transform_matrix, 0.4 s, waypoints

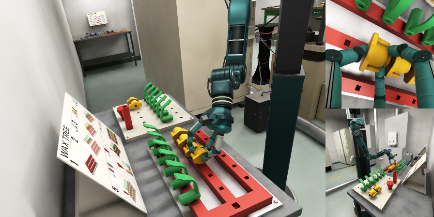R 120 511 929, 39 34 -86, 68 -73 3, 34, tips 0 -27 151, 21 12 152, -21 12 151. Base. Camera -58 1035 1369, 43 -78 -44, -90 -43 -13
matrix: 0.616 0.682 0.394 0.120 0.593 -0.731 0.337 0.511 0.518 0.026 -0.855 0.929; gripper: 0.034; thumb: 0.000 -0.027 0.151; index: 0.021 0.012 0.152; middle: -0.021 0.012 0.151
base: 0.000 0.000 0.000

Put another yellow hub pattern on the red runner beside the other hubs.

matrix: 0.615 0.689 0.383 0.120 0.599 -0.724 0.342 0.511 0.513 0.019 -0.858 0.919; gripper: 0.020; thumb: 0.000 -0.003 0.140; index: 0.003 -0.011 0.137; middle: -0.009 -0.003 0.143
base: 0.000 0.000 -0.001
